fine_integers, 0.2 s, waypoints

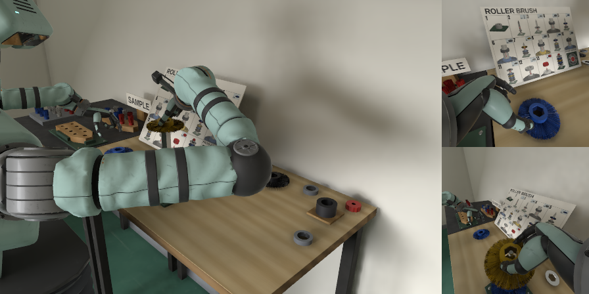R 493 7 221, -32 56 -76, 87 50 0, 25, tips 13 12 104, 12 62 105, 6 37 53. L 517 393 70, 0 -64 -77, -100 0 0, 41, tips 12 -3 104, 13 -76 105, 5 -36 62. Base. Camera -31 -766 537, 63 67 -39, 73 -68 0
49309,697,22100,-12538,-21611,-4603,2533,1258,1159,10428,1234,6186,10496,563,3718,5335,51746,39283,7012,18118,-18205,6630,4072,1245,-261,10435,1295,-7568,10544,511,-3618,6194,0,0,0

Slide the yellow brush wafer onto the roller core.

49298,643,21612,-12532,-21610,-4613,1085,1376,2932,10129,1439,4596,10110,560,3721,5384,51751,39276,7015,18120,-18206,6629,4079,1242,-272,10437,1299,-7516,10542,513,-3642,6157,1,9,2
